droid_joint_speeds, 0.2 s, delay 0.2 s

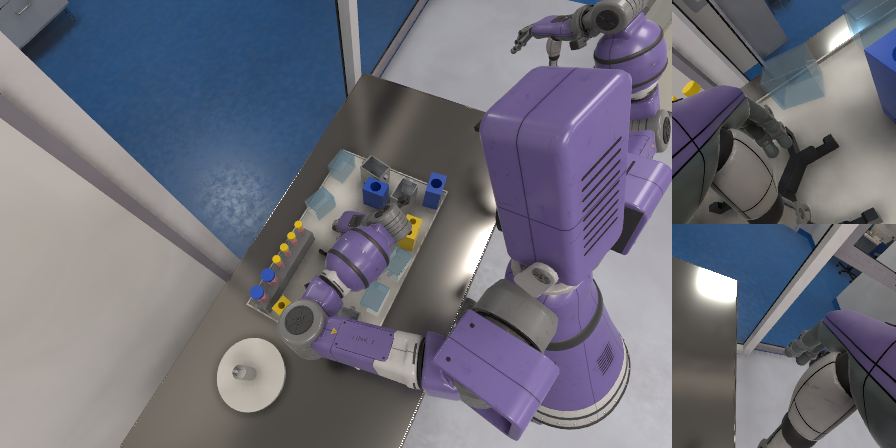R joints 6 65 65 115 71 -106 12, 323 -517 283, 0 0 -100, 96 -27 0, 96, tips 15 -12 123, 21 106 124, 4 106 125, -12 107 122. L joints 95 29 -94 121 36 -97 105, 447 41 58, 0 0 -100, -97 -24 0, 54, tips 15 -12 124, 24 -82 125, 6 -81 125, -10 -41 66. Torso joints 467. Base. Camera 150 319 1030, 34 -25 -91, -76 -65 -11

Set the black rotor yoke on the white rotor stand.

[0.00, 0.00, 0.00, -0.01, 0.00, 0.00, -0.01, 0.00, 0.000, 0.000, 0.000, 0.000, 0.000, 0.000, 0.000, 0.000, 0.000, 0.000, 0.000, 0.000, 0.01, 0.00, 0.01, 0.01, 0.02, -0.02, 0.00, 0.42, 0.000, 0.000, 0.000, 0.000, 0.000, 0.000, 0.000, 0.000, 0.000, 0.000, 0.000, 0.000, 0.000, 0.000, 0.000, 0.00]
